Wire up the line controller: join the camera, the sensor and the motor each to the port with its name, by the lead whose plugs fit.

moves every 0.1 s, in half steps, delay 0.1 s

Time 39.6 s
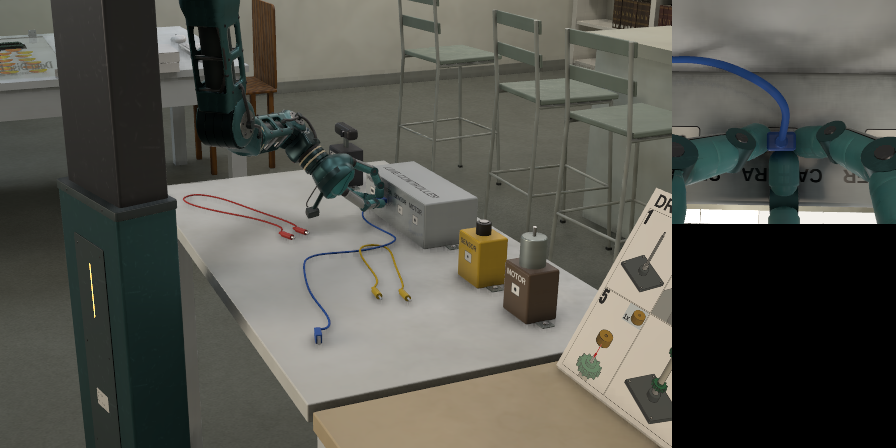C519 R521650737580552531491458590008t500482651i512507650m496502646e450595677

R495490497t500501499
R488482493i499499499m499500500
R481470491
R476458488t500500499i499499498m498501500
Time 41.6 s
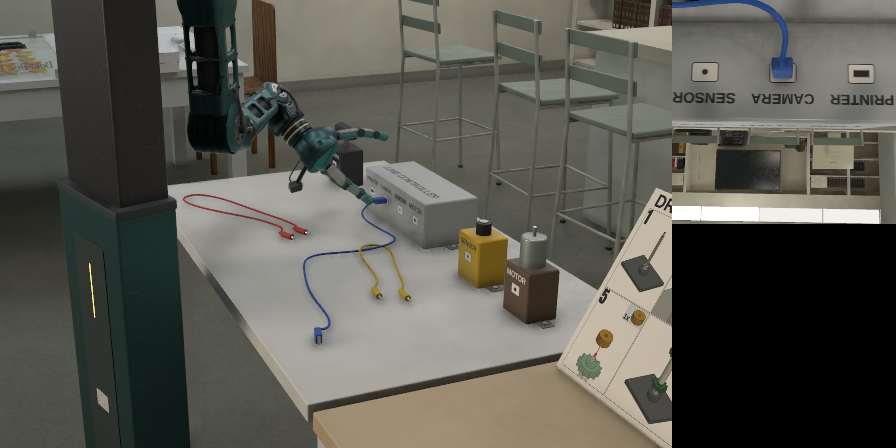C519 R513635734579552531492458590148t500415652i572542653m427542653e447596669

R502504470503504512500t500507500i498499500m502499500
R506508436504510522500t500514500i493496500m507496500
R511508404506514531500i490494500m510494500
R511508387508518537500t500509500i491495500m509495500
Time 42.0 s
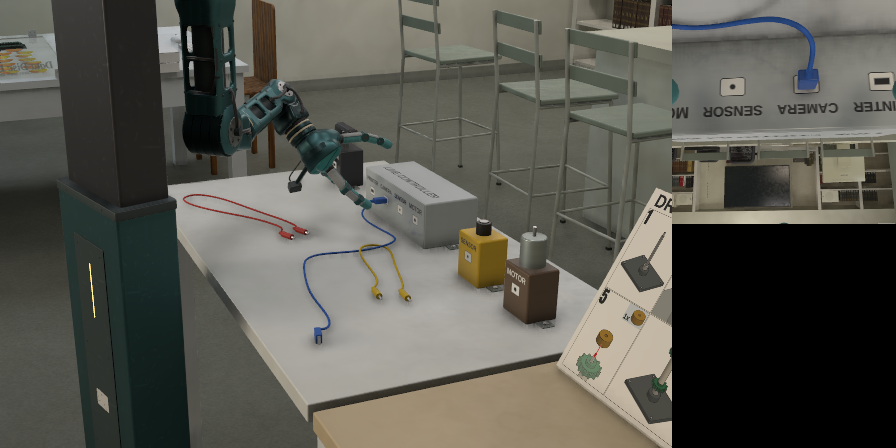C519 R514637723573562529503455589134t500427653i566538653m434538653e444596663

R509508380508520539500t500506500i491495499m509495499
R505510381510520537500t500505500i491495499m509495499
R503510381509522535500t500505500i490494500m509495500
R502510377509524533500t500505500i489494500m510494500
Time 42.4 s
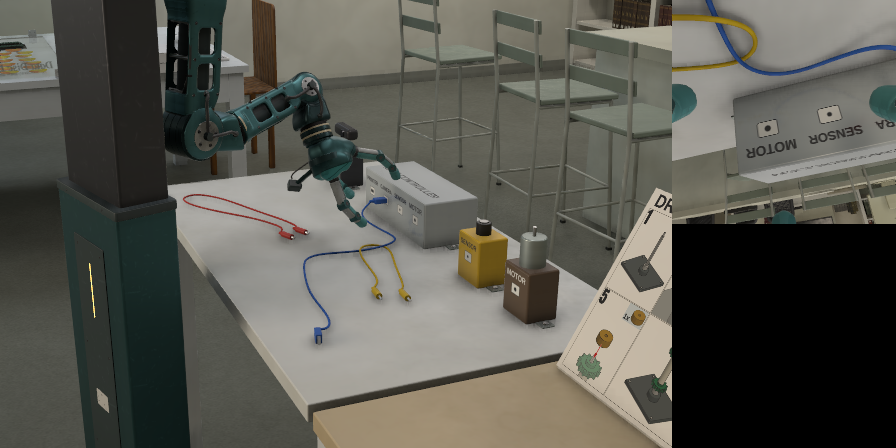C519 R515640698558578525528453584112t500434653i555532652m445532652e435594658

R500512376510524530500t500507500i489494500m511494500
R496514377510522528500t500508500i490494500m510494500
R492514378512522528500t500508500i489494499m510494500
R491516380514522527500t500508500i490494495m510494496
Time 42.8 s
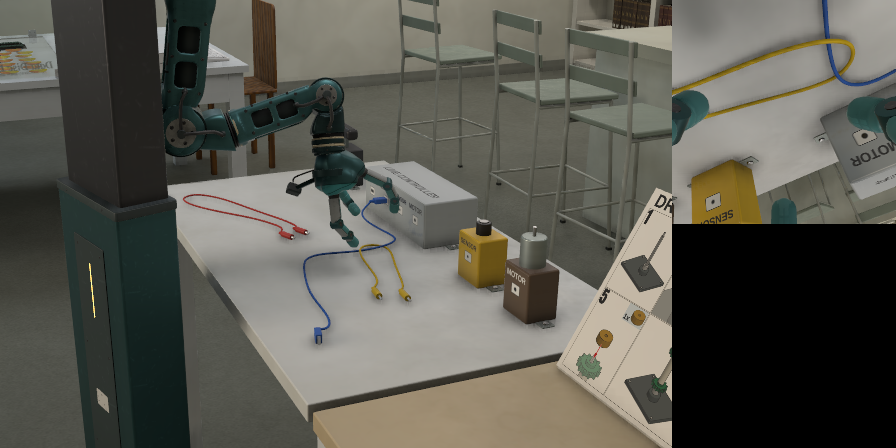C519 R513642672544587524550454574088t500443653i542524652m457525653e432595666

R492530386519522524500t500508500i490494491m510494492
R496542400522520519500t500508500i489494486m510494487
R500550430515514510500t500511497i490494489m510494488
R500550461507508504500t500512492i491495493m510494492
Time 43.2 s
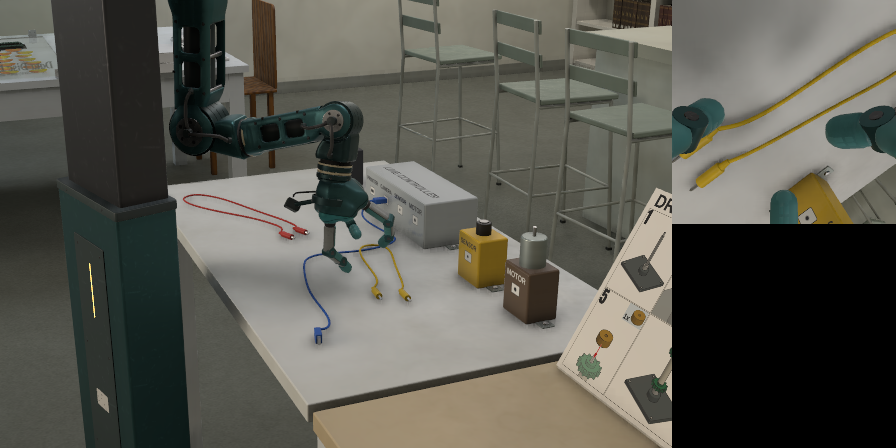C519 R512650653536587533564452559059t500453652i528516639m470517640e441596669

R500534485t500512489i491495498m509495496
Rt500512487i495497499m508495498
Rt500511491i495497499
Rt500508495m504498500
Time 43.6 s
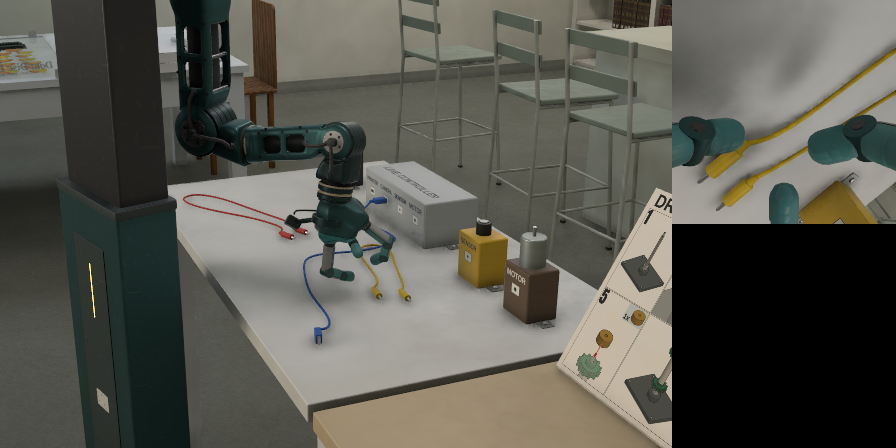C519 R512654651536587533565451558037t500468639i521512637m479512637e442596669

Rt500506499m502499500
Rt500505500
Rt500505500
Rt500503499m501499499
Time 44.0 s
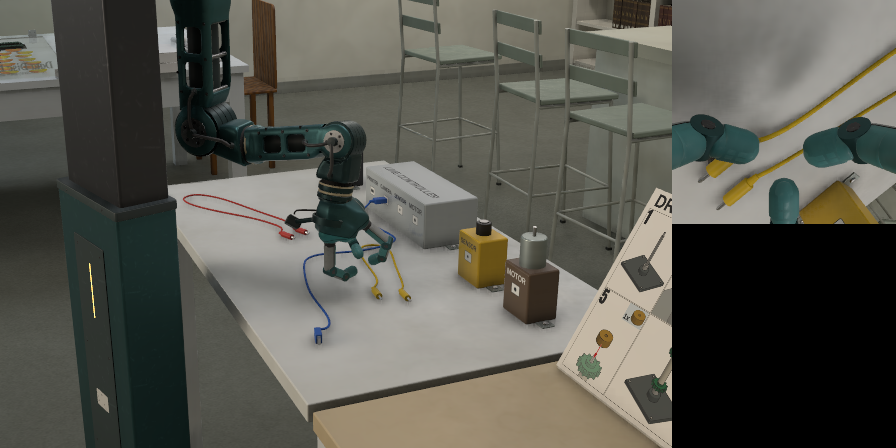C519 R512654651536588532565452558028t500476637i519511636m482511637e442596669

R510502497499498502500t500502500m501500500
R533504493497494505500t500501499i498499499m502499499
R555506489494492508500t500503498i495497497m505497497
R561506490492490508500t500501500i500500501m499500500
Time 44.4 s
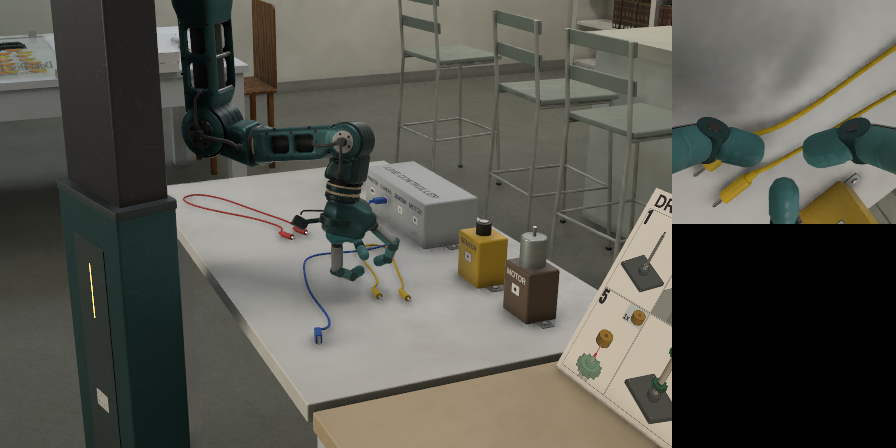C519 R518655650532589532565455561023t500479636i517510635m484509635e449596666

R561508488492490508500m498501501
R561512488492490508500i502501502
R551518488493494506500
R528526495
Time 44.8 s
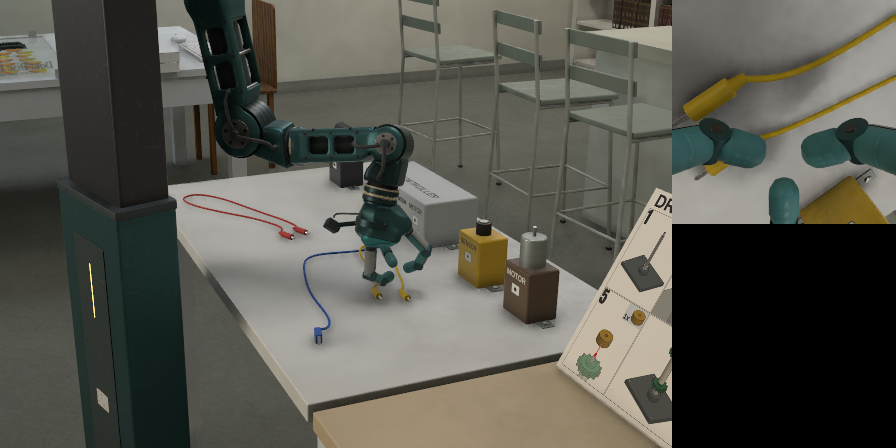C519 R530658647525593529563462568025t500479636i518510637m482510636e463594662

R505526497496500501500
R492516494495500503500
R489508490489500511500
R490514492477500521500
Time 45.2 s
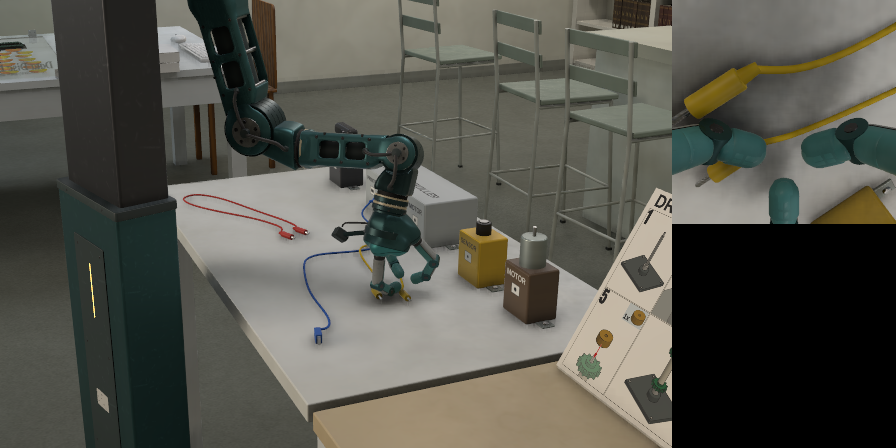C519 R529662646521595525564468569025t500479636i518510637m482510636e465593662

R493520496469500529500
R498522499465500532500
R502516499470500527500t500505500i496497500m504498500
R500508500m508495500
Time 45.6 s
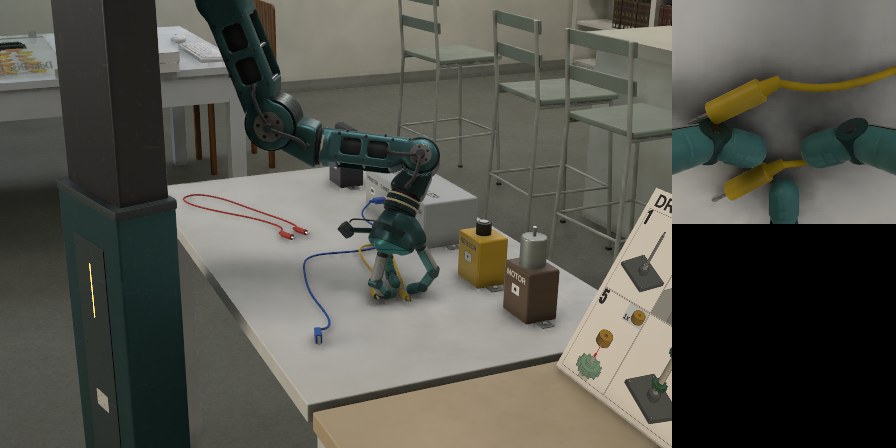C519 R528666644501600502568498573023t500480636i517510636m482510636e476590664

Rt500504501i496497500m504498500
R496502499500500500500t500504500i496498500m504498500
Ri496498500m503498500
R500502500t500504500
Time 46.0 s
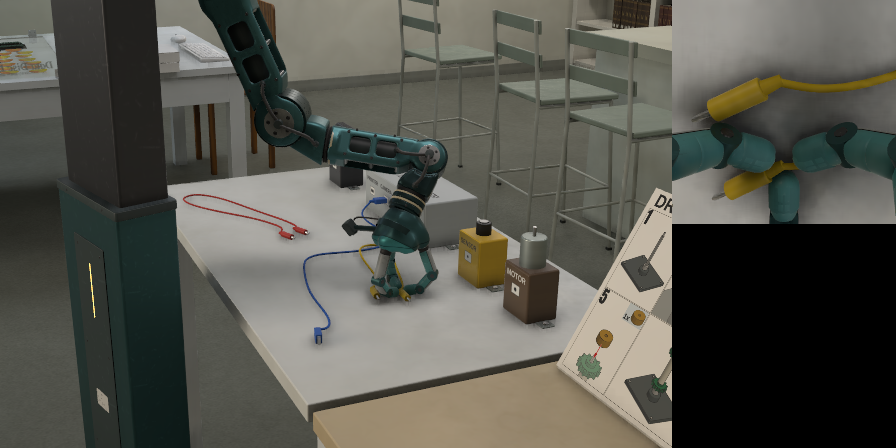C519 R528666644500600500568500574011t500486636i512507636m488507636e477590664

Rt500500499i498499499m502499499
R502500499t500503498i495497497m505497497
Rt500505497i492495495m508495495
Rt500506497i492496495m508495495
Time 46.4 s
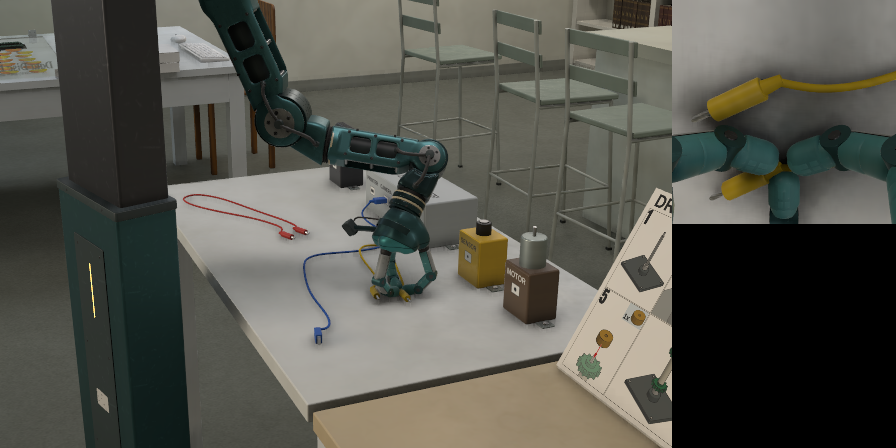C519 R528666644500600500568500574005t500488635i508505635m491505635e477590664

R498498501t500504499i496498498m505497497
Rt500502500i498499500m502499499
R498496499
R499492498
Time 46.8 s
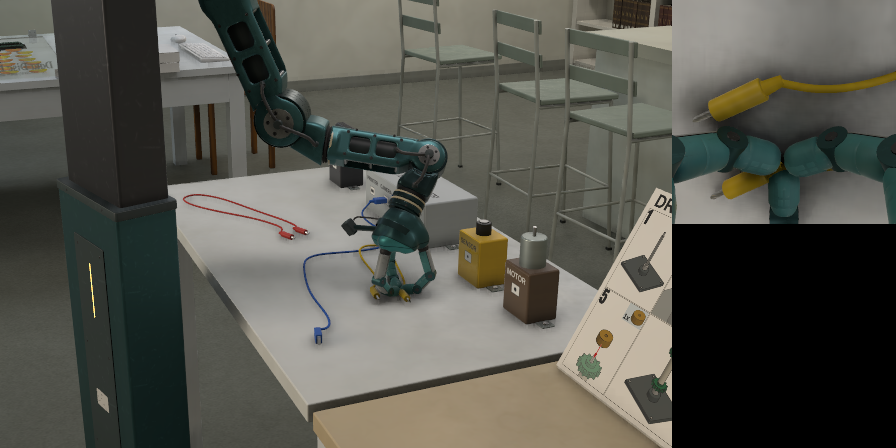C519 R528665644500600500568500574005t500488636i508505636m491505636e476590664

R500482500
R501468502
R504456499500498500500
R510452497499498498500
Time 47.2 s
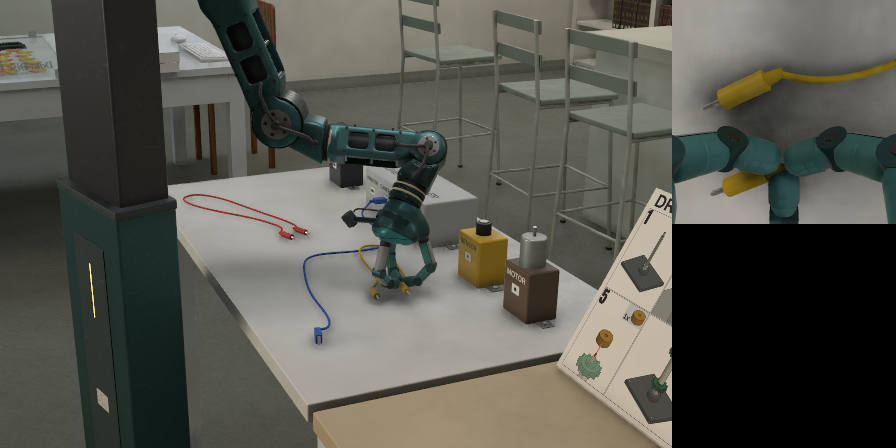C519 R528659644500600500567500574005t500488636i508505636m491505636e475591664

R512462497499498496500
Ri499499499
R502496499m502499499
Rt500501499
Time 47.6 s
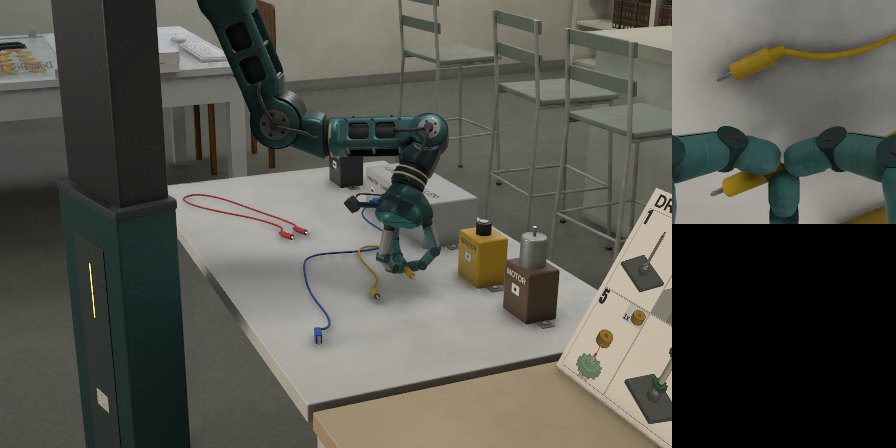C519 R530654643502600500567499575005t500488636i508505636m491505636e475591664

Ri499500499
R502498499502492499500
R504498501501476498500
R509496502501458498500t500502499
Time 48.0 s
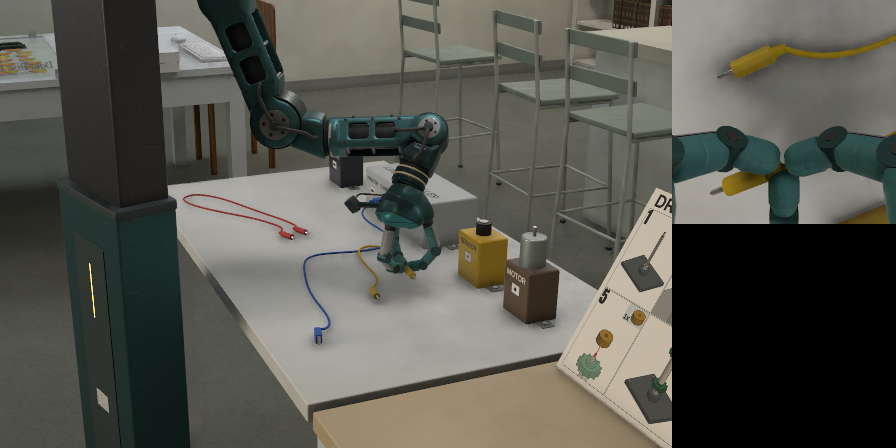C519 R530654643502600501561498579005t500488636i508505636m490506636e474591665

R511496503503444495500m503498498
R514496505503436495500
R516496504501432496500
R516494504501430496500
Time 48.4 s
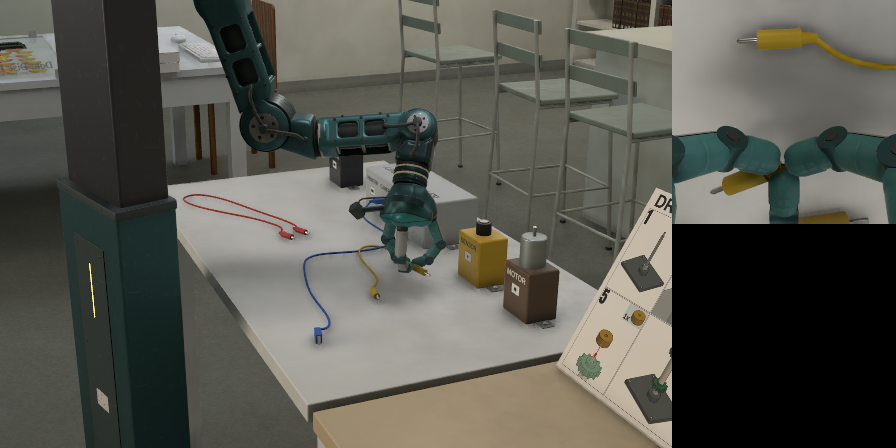C519 R533653644504600504521496598005t500488636i508505636m491505636e469593665

R516494504501432496500
R514496507498432494500
R514496507498432494500
R512496507498432494500
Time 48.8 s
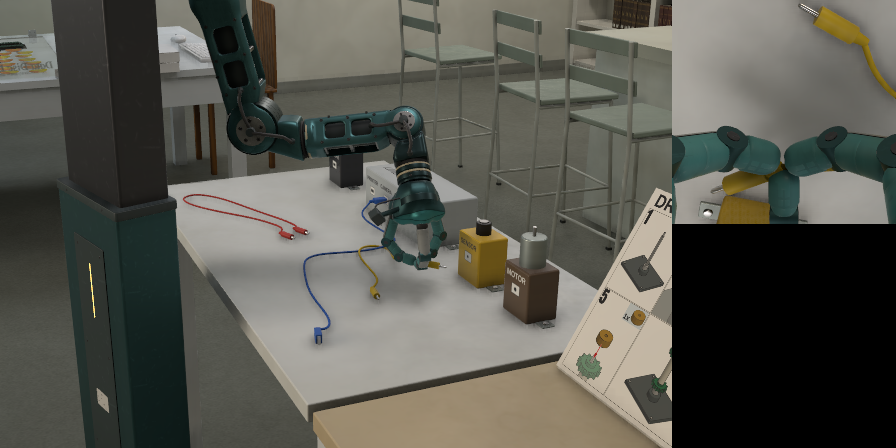C519 R536652646504600505472496596005t500488636i508505636m491505636e463594666

R514494507496432493500
R512496507494434493500
R512498507492436492500
R517502510494448493500
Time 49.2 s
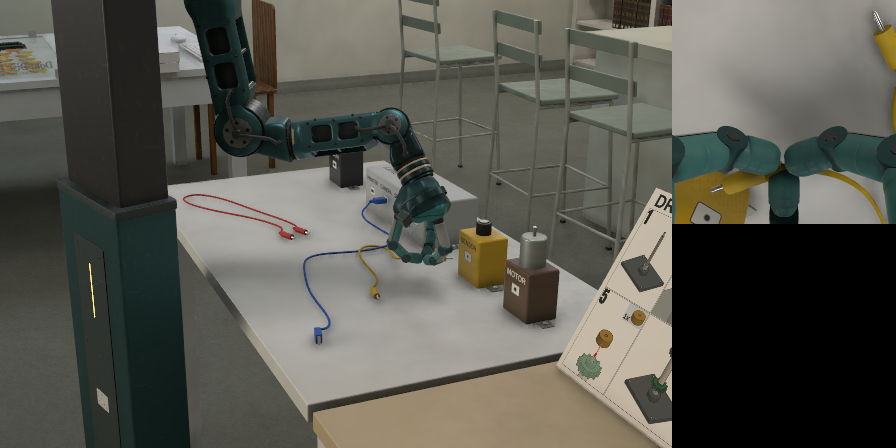C519 R540651647506600504431501572005t500488636i508505636m491505636e458595666

R525504510497470495500
R529504507499488498500
R518504505
hold
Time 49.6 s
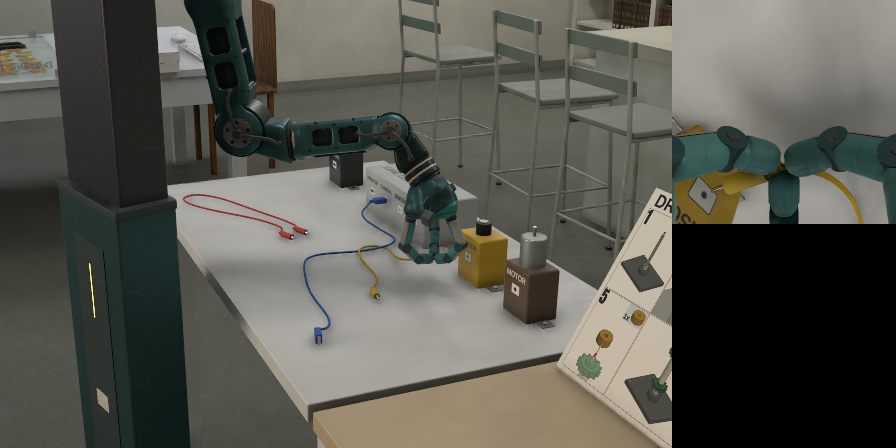C519 R544652649507600503421504561005t500488636i508505636m491505636e460595666

R498500501
hold
hold
R503506505500500494500
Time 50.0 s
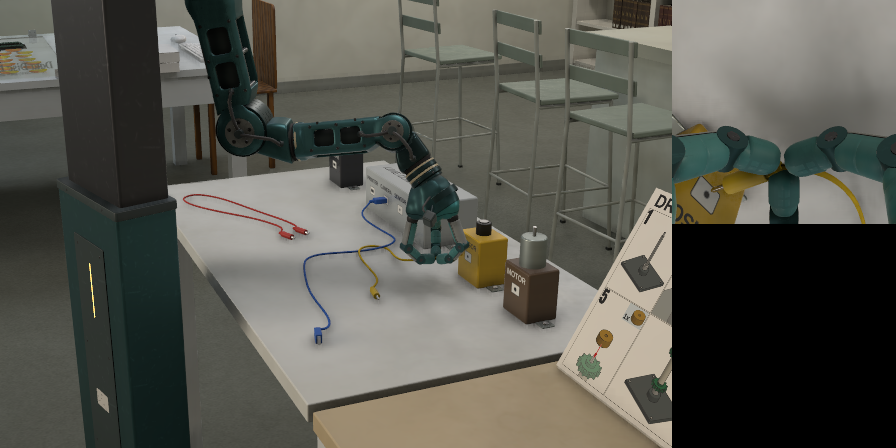C519 R544652649508600504421504562005t500488636i508505636m491505636e460595666

R506512509502498491500
R504510507502498493500
R501504502
hold
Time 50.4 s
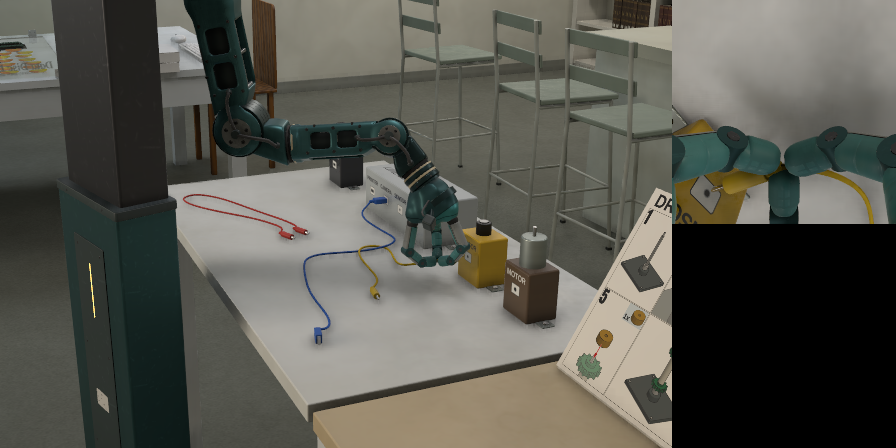C519 R545654650512599505421507561005t500488636i508505636m491505636e458595666

hold
R504498501501502502500
R509498504
R510500508
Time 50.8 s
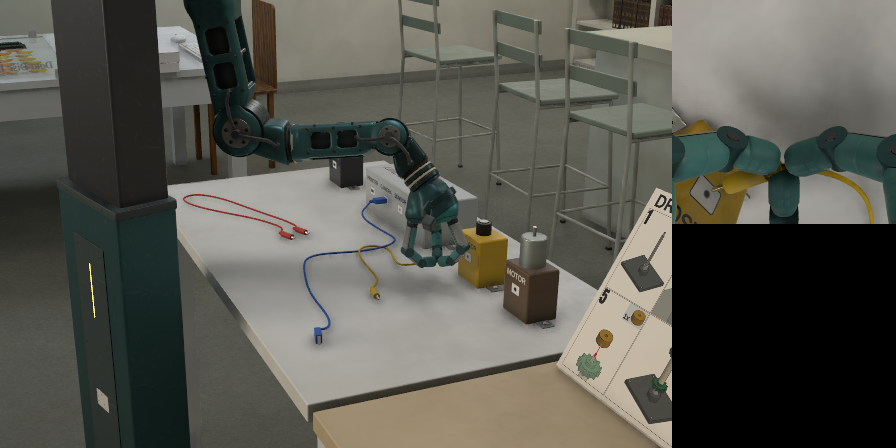C519 R546654650511599505422506562005t500488636i508505636m491505636e459595666

R507504511
R505506511
R505506509
R506502507
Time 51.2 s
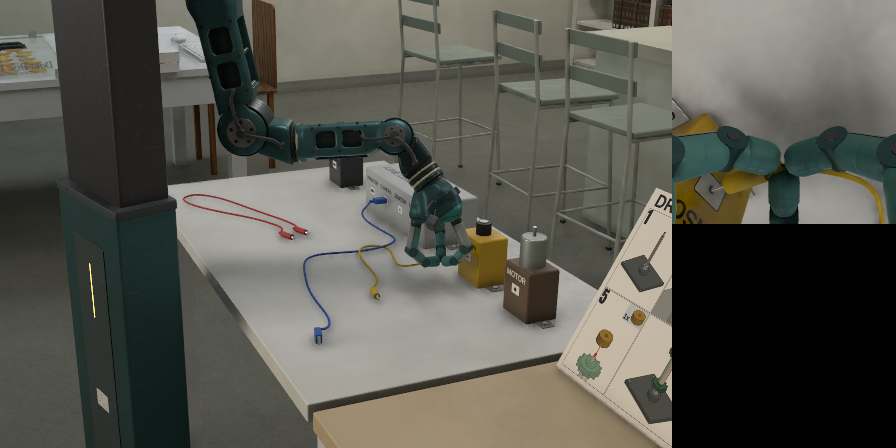C519 R547655652511599505422506562005t500488636i508505636m491505636e461595666

R510500506
R514498507
R519498507
R523496510
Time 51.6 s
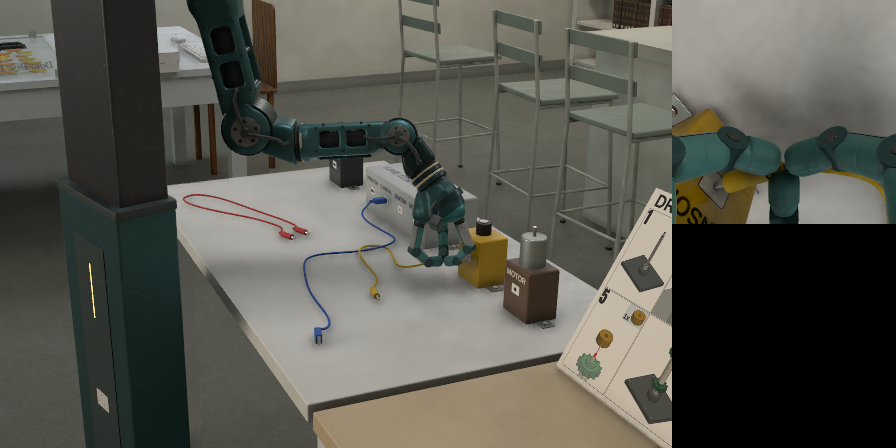C519 R548655653511599505422506562005t500489636i509505636m491505636e462594666

R523496510
R528494513m502499499
R529496515
R526496514
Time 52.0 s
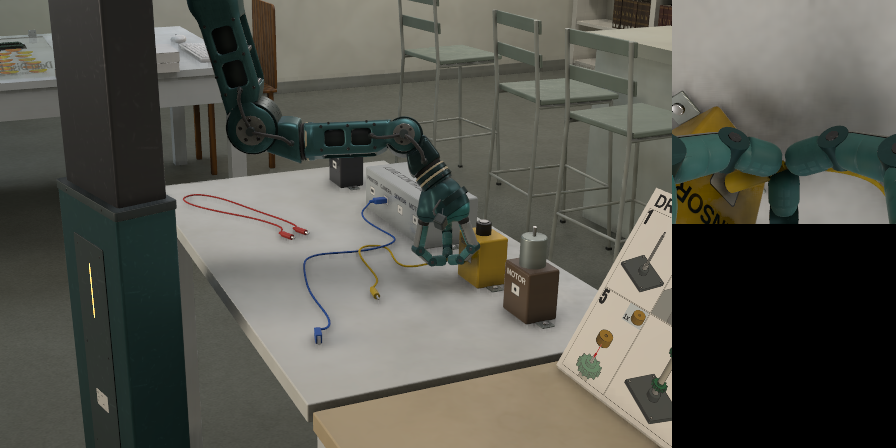C519 R551655654510599505422505562005t500489635i509505636m491505636e465594666

hold
Ri498499499
R520496513m503498499
R518496512
R508496508
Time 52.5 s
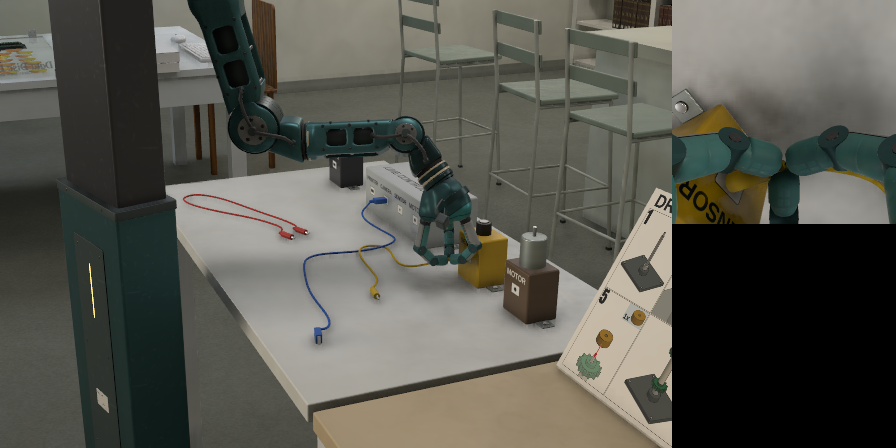C519 R551655654510599504422505562005t500489635i509505636m491505637e465594666

R499496504
R495496503m502499498
R494498502
Rt500499500i501500500m500500499
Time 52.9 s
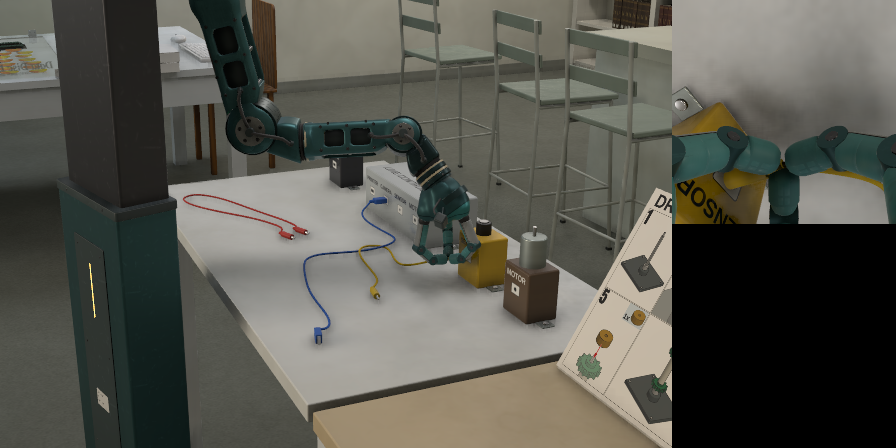C519 R550654654511599505422506562005t500488636i509505636m491505637e463594666

Rt500496500i505503500m496502499
Rt500494500i507504500m493504500
Rt500495500
R500500500t500496500i504502501
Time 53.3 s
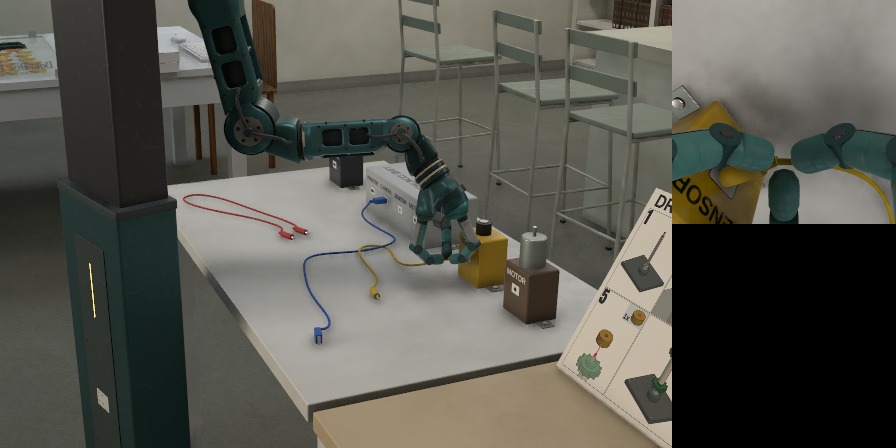C519 R550654654511599505422506562017t500483636i514508636m486508636e463594666

Rt500497500
hold
Rt500501500
R497492497t500501500
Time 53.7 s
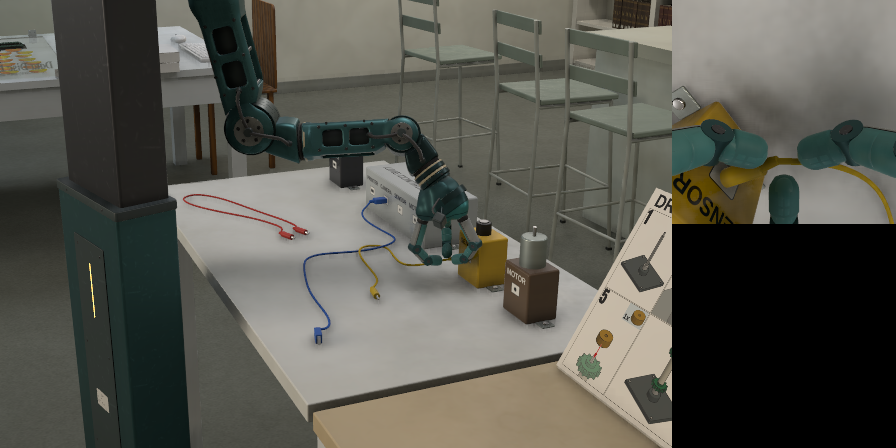C519 R550654654511599505422506562021t500480636i516509637m484509637e463594666

R495480495
R490462492
R483446492t500498500i502501500m498501500
R476434488
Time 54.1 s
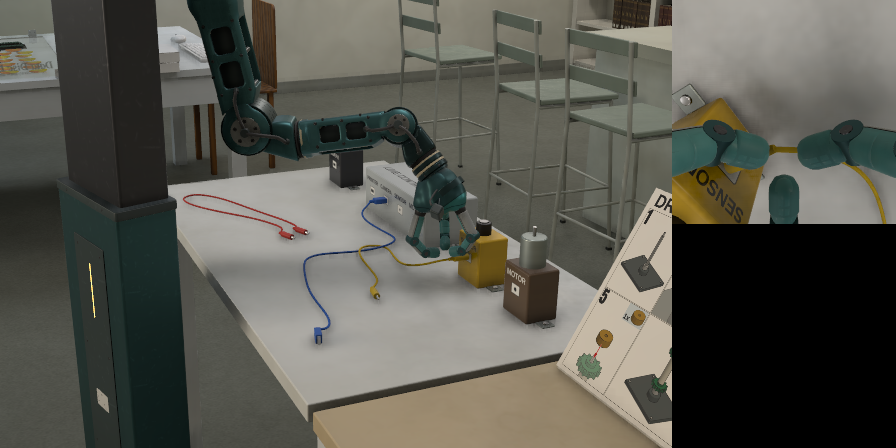C519 R548647653512599505422506562021t500481636i516509637m484509637e461594666

R472434487i502501500
R479458491
R491484496
hold
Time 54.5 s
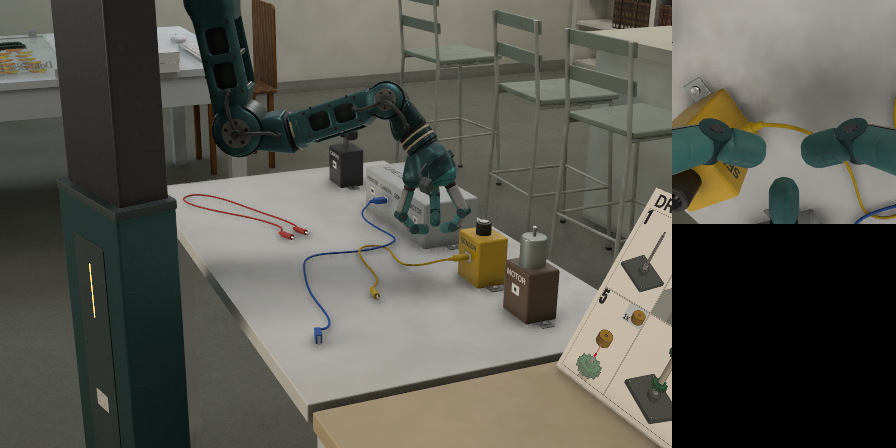C519 R543638651512599505422506562025t500479636i518510637m482510637e458595666

hold
R502500499
hold
B498500504
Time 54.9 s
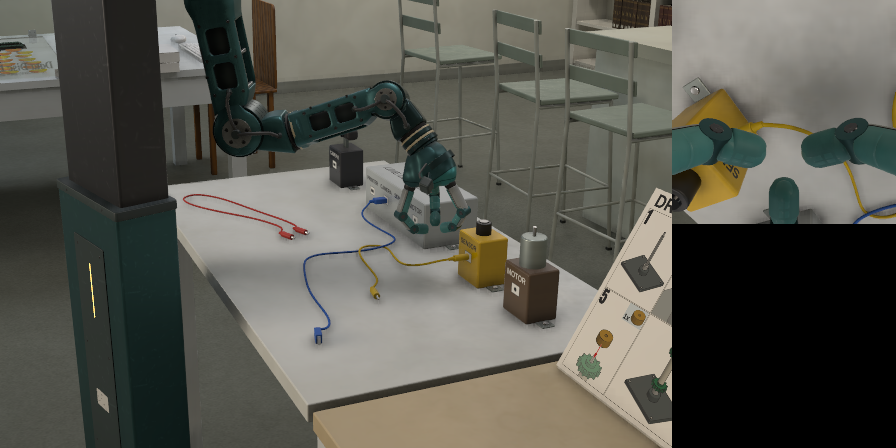C519 R544638651511599505422506562025t500479636i518510637m482510637e458595666

B492500516
B482500532
R496498501 B474499545
B467499553
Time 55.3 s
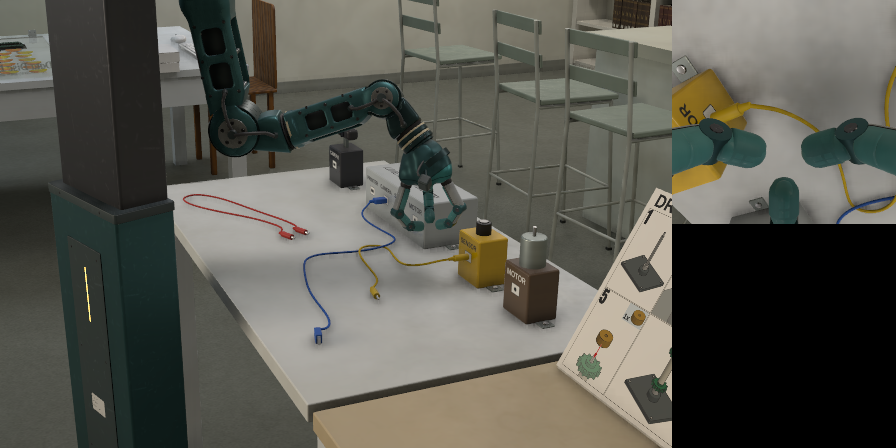C519 R539638658510599506416506554025t500479636i518510637m482510637e452595664

B464499559
R499500498 B462499564
B463498565
B467499559
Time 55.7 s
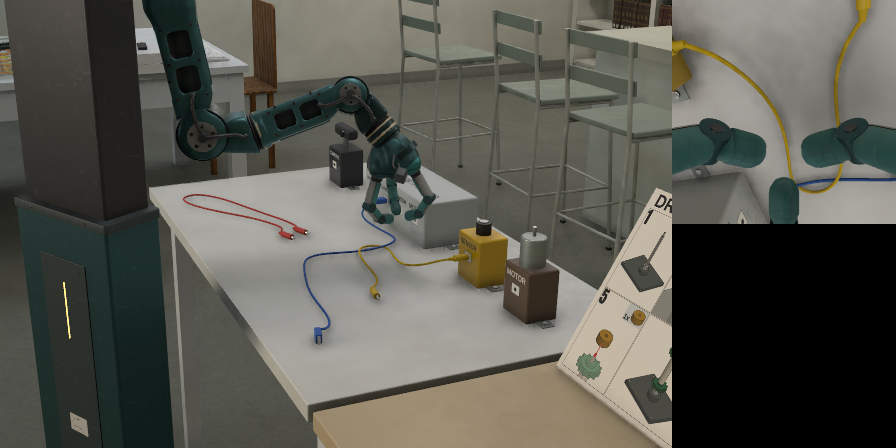C519 R525638667510599508407506537025t500479636i518510637m482510637e439595658

B474499547
B482500532
R502500501 B491500517
R502502501498500501500
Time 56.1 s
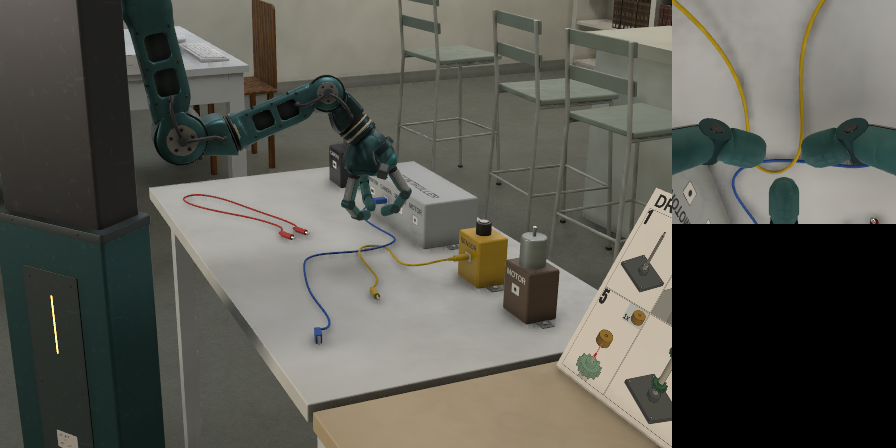C519 R517637671509599509404506527025t500479636i518510637m482510637e433595653

hold
hold
hold
hold
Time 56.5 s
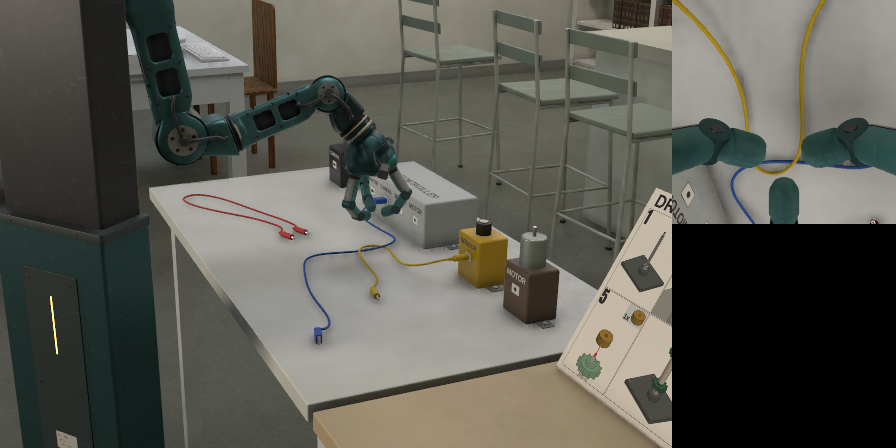C519 R518638671508599508404506527025t500479636i518510637m482510637e433595653

R499498496
hold
hold
R497504497505516503500
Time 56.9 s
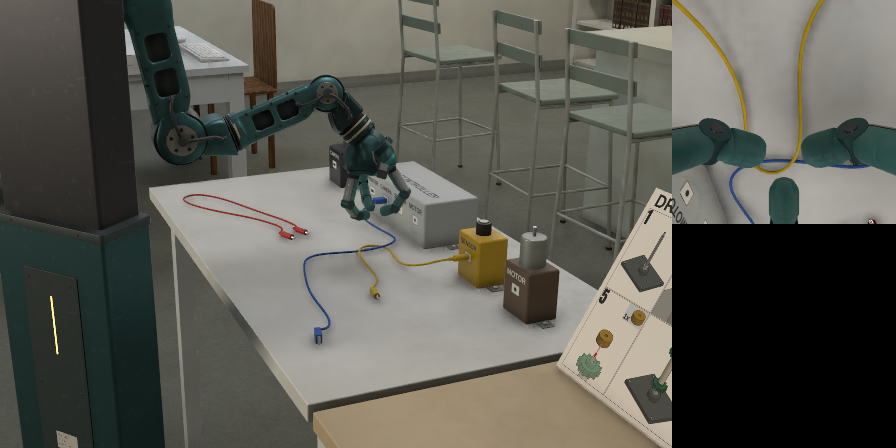C519 R517638671509599508404506527025t500479636i518510637m482510637e433595653

R489506490512532507500
R482508480519548509500
R479510477523558510500
R481514474523564510500
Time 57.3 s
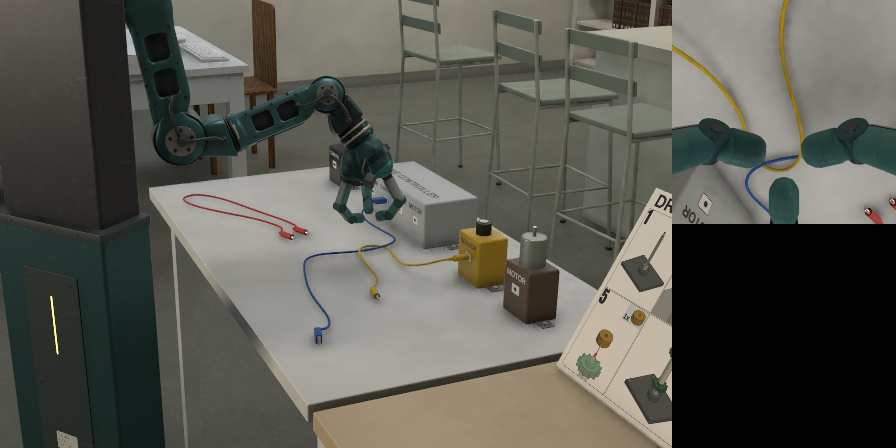C519 R514639668507598518417496556025t500479636i518510637m482510637e432595652

R481516476522564511500
R481516476522564513500
R480516479522564513500
R480514479520564511500
